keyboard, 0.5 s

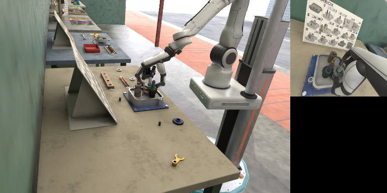R 67 462 1041, -2 99 -17, -99 0 10, 34, tips 22 28 160, 22 104 162, 9 63 92, -14 59 82, -31 58 74. Base. Camera 534, 4 45 89, 100 -9 0

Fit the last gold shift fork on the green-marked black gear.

> a1 r14 w1 x1 thumb 1 0 0 index 0 0 -2 middle 0 -2 9 ring 0 1 6 little 0 -2 6
